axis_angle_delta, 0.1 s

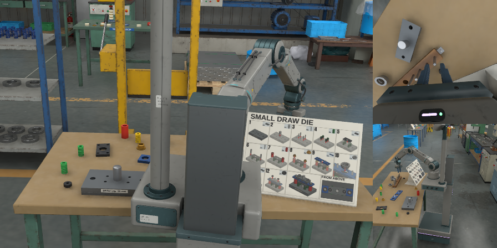R 661 -262 112, 0 0 -100, -46 -89 0, 26. Base. Camera -1068 -55 809, 92 13 -37, 15 -99 3

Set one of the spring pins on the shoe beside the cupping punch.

position: 0.2 0.1 -1.8
base: 0.0 0.0 0.0
